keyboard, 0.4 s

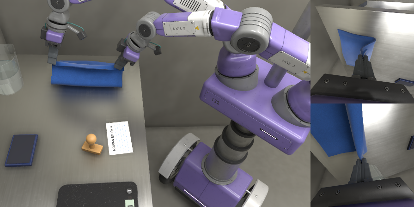R -304 661 760, -23 95 -22, 9 -20 -98, 4. L -64 661 762, -44 89 16, -4 15 -99, 4. Camera 762, 8 75 66, 99 -11 0

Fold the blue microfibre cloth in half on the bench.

R> a3 f35 w49 k5 q1 j1 L> a2 f35 w48 i3 e2 j3
